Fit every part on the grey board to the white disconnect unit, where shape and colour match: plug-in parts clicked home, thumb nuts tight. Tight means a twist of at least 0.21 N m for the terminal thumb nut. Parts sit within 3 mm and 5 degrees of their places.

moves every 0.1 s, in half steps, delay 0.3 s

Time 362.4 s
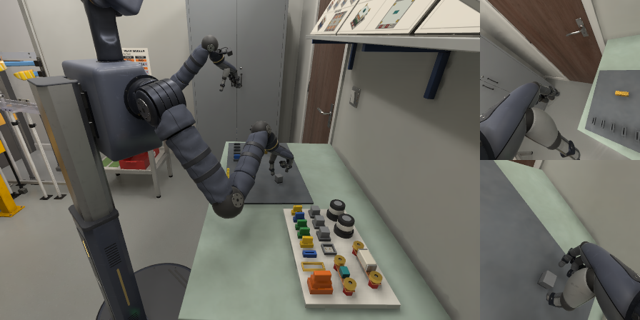C527 R542625476500600499592500538033t515514624i515579625m506544574r490540566l479539559e492607397 L488557562500600500432500427096t515512623i521394624m504394625r487393622l472396602e412561555

R500500500
hold
R500508500
R500522500
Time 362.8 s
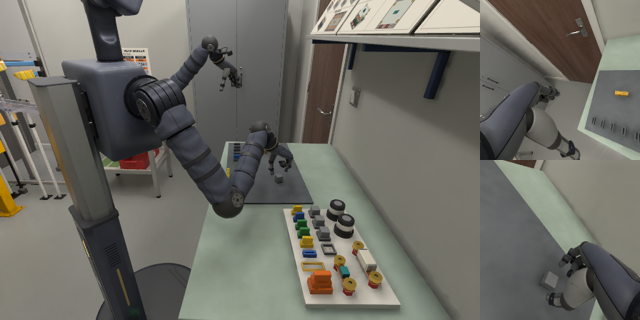C527 R542625476500600500592500538033t515514624i515579625m506544574r490540566l479539559e492607397 L488556562500600500432500427096t515512623i521394624m504394625r487393622l472396602e412561555

R500530500
R500530500
R500522500
hold
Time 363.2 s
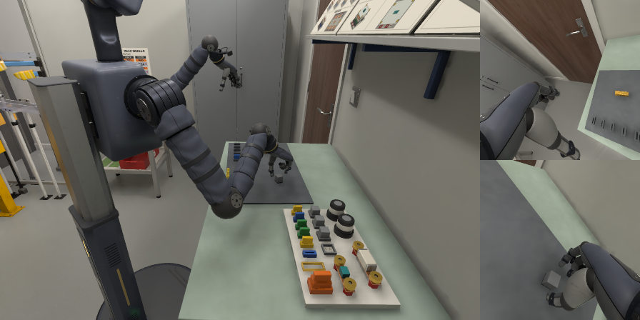C527 R542628476500600500592500538033t515514624i515579625m506544574r490540566l479539559e491608396 L488556562500600500432500427096t515512623i521394624m504394625r487393622l472396602e412561555

hold
hold
Rt500505500i500495500
hold
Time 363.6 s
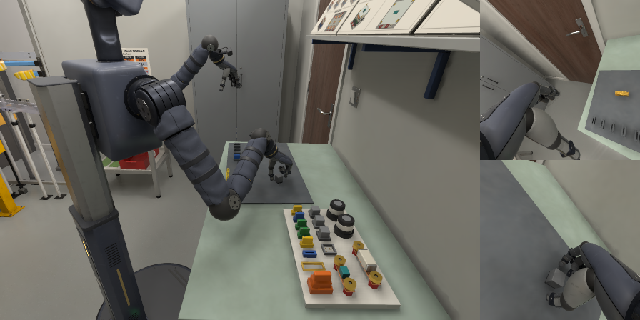C527 R542632476500600500592500538033t515514624i515579625m506544574r490540566l479539559e490609396 L488556562500600500432500427096t515512623i521394624m504394625r487393622l472396602e412561555

Rt500505500i500495500
Rt500504500i500495500
Rt500504500i500495500
Rt500504500i500495500
Rt500504500i500495500
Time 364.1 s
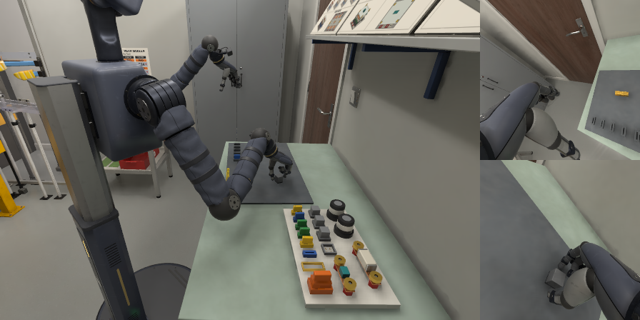C527 R542632476500600500592500538025t515519624i515574625m506544574r490540566l479539559e490609396 L488556562500600500432500427096t515512623i521394624m504394625r487393622l472396602e412561555

Rt500504500i500495500
Rt500505500i500495500
Rt500505500i500495500
Rt500505500i500495500
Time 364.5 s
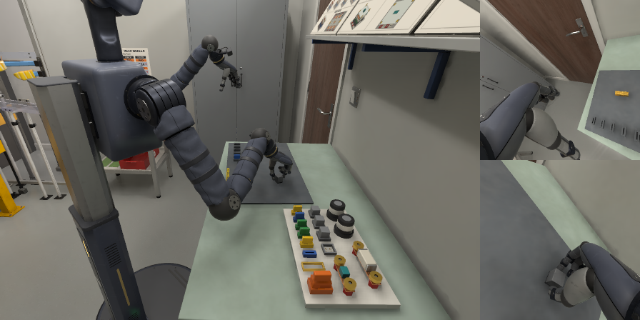C527 R542632476500600500592500538018t515523625i515568625m506544574r490540566l479539559e490609396 L488556562500600500432500427096t515512623i521394624m504394625r487393622l472396602e412561555

Rt500503499i500497499
Rt500509497i501491497m500500498r500500498l500500499
Rt501515495i502485495m500500497r500500497l501500497
Rt502517495i503484495m500500497
Ri503484495m500500497r500500497
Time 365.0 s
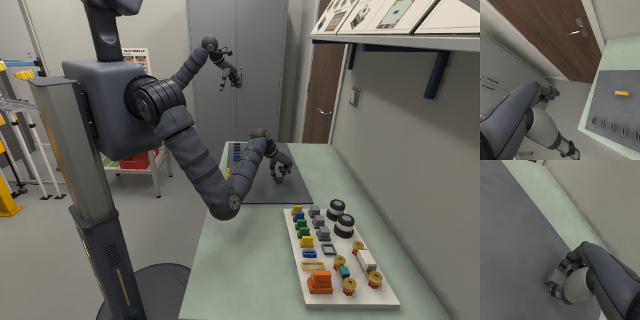C527 R542632476500600500592500538012t515527625i515565626m506544574r490540566l479539559e490609396 L488556562500600500432500427096t515512623i521394624m504394625r487393622l472396602e412561555

Rm500500497r500500497l501500498
Rm500500497l500500498
Rm500500497r500500497l500500498
Rm500500497l500500498
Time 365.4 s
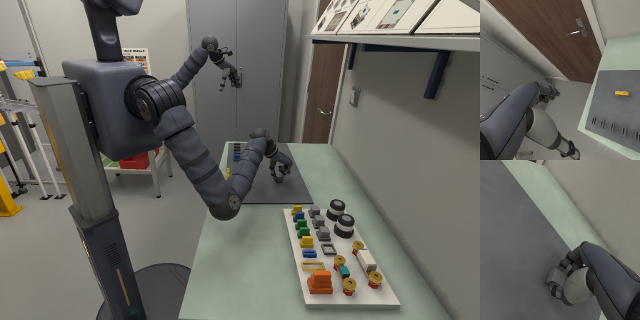C527 R542632476500600500592500538010t515528624i516564625m506544570r490540562l479539556e490609396 L488556562500600500432500427096t515512623i521394624m504394625r487393622l472396602e412561555

hold
Rm500500497r500501497l500501498
hold
hold
Rm500501498r499501499l500501499
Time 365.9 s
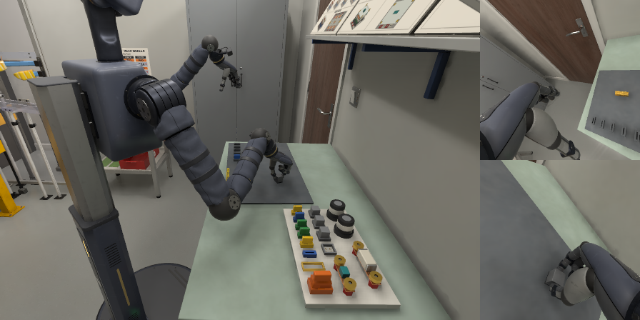C527 R542632476500600500592500538010t515528624i516564625m506544566r490540559l479539553e490609396 L488556562500600500432500427096t515512623i521394624m504394625r487393622l472396602e412561555

hold
hold
R500480500r500502499l500501499
R500458500e519490504
R500452500e524488506
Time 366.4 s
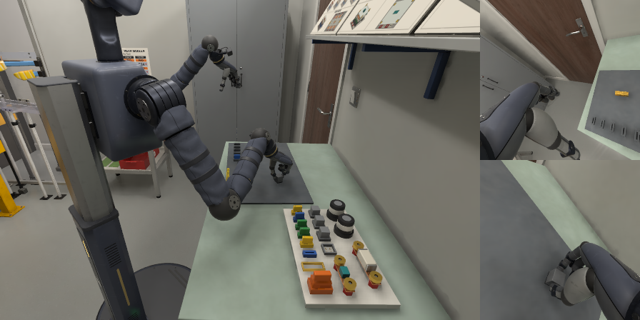C527 R542632476500600500592500538011t515528624i516564625m506545562r490542556l478541551e490609396 L488556562500600500432500427096t515512623i521394624m504394625r487393622l472396602e412561555

R500460500
R500476500
hold
hold
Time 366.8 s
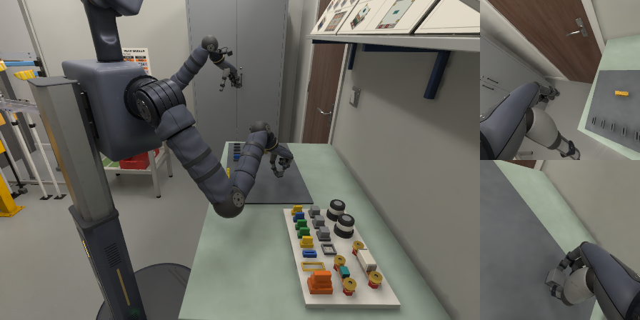C527 R542624476500600500592500538011t515528624i516564625m506545562r490543556l478542550e493607396 L488556562500600500432500427096t515512623i521394624m504394625r487393622l472396602e412561555

hold
R505498473500504500500
R512494445500506500500
R519492419500508500500
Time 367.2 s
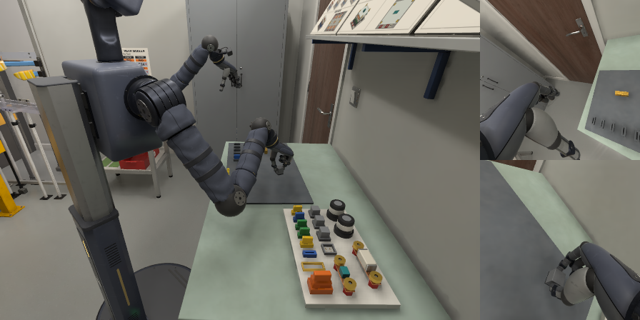C527 R542622476500600500592500538011t515528624i516564625m506545562r490543556l478542550e494606397 L488556562500600500432500427096t515512623i521394624m504394625r487393622l472396602e412561555

R522490404500512500500
R524490395500514500500
R524490395500514500500
R525490397500512500500
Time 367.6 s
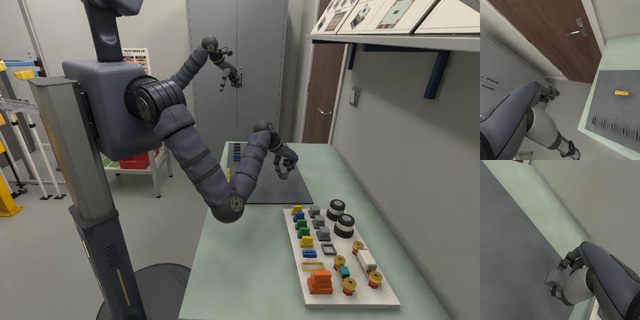C527 R546621460500600500595500532011t515528624i516564625m506545562r490543556l478542550e491604384 L488556562500600500432500427096t515512623i521394624m504394625r487393622l472396602e412561555

R525490397500512500500t503516496
R525490397500514500500
R523492398500514500500
R522492396498512500500
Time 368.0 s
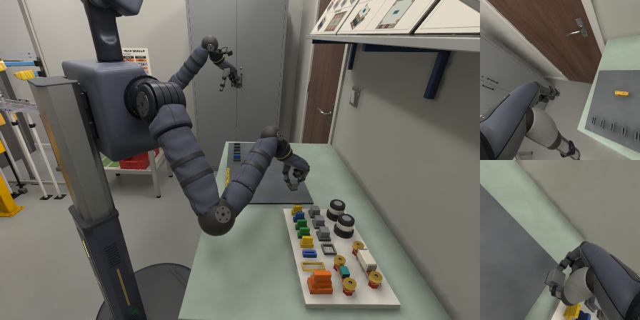C527 R551619440500600501597500524011t515528624i516564625m506545562r490543556l478542550e486601372 L488556562500600500432500427096t515512623i521394624m504394625r487393622l472396602e412561555

R524490395498512500500
R525490397498514500500
R525492397500514498500
R525494397500514498500
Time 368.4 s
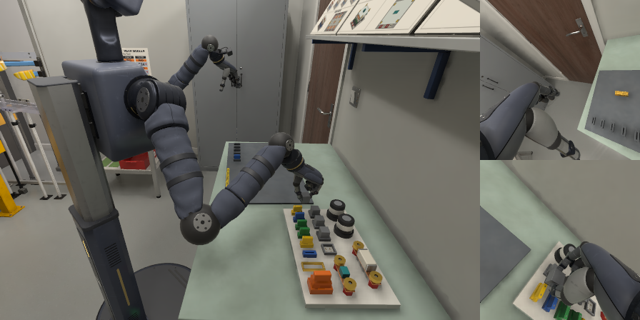C527 R556617417500600501599500514011t516528624i516564625m506545562r490543556l478542550e478597362 L488556562500600500432500427096t515512623i521394624m504394625r487393622l472396602e412561555

R523500400498512500500
R521518408498512500500
R519538419500510500500e476498491
R512548449500506500500
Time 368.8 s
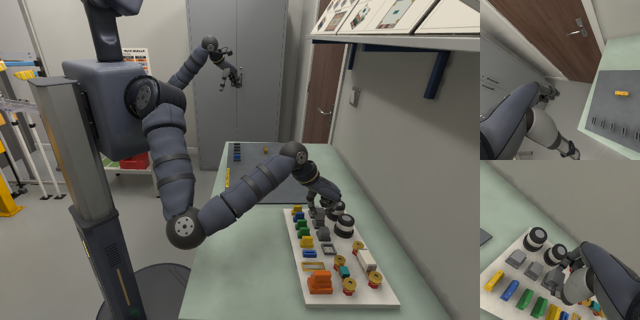C527 R562615394501600501600499504011t517528624i516564625m506545562r490543556l478542550e471596357 L488556562500600500432500427096t515512623i521394624m504394625r487393622l472396602e412561555

R504546477
R501528494498502498500
R500508500
hold
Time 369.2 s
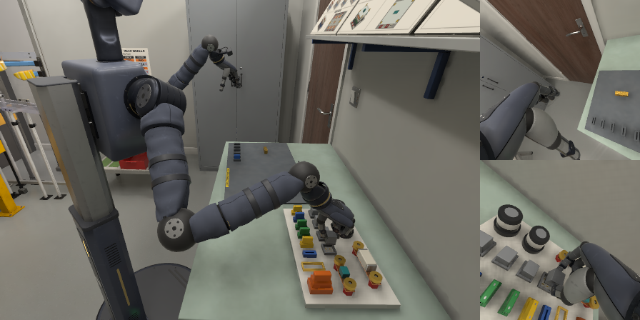C527 R565624379500600501600500498011t517528624i516564625m506545562r490543556l478542550e467595355 L488556562500600500432500427096t515512623i521394624m504394625r487393622l472396602e412561555

hold
R500502500500496500500
R500504500500492502500
R500508500
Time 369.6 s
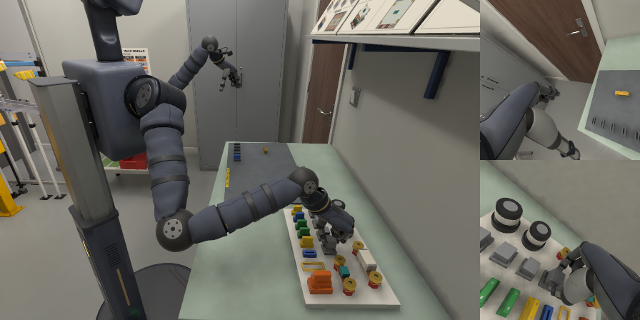C527 R565626379501600500600499497011t517528624i516564625m506545562r490543556l478542550e466596356 L488556562500600500432500427096t515512623i521394624m504394625r487393622l472396602e412561555

R500512500
R500510500
hold
hold
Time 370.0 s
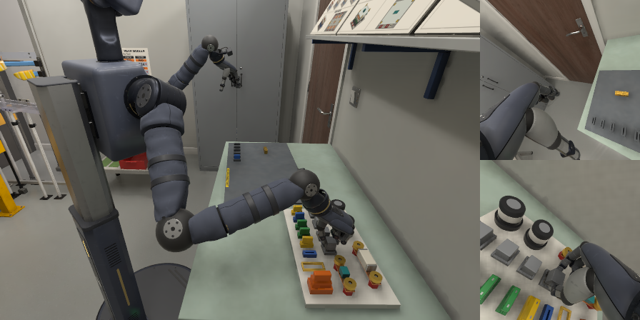C527 R565628379500600500600500501011t517528624i516564625m506545562r490543556l478542550e466596355 L488556562500600500432500427096t515512623i521394624m504394625r487393622l472396602e412561555

hold
R500508500t502525491i504475490m500500501r500500501l501500501
R498516500t503532487i505468485
R498522502t503533486i502467484
R498526502i497468483r500500499
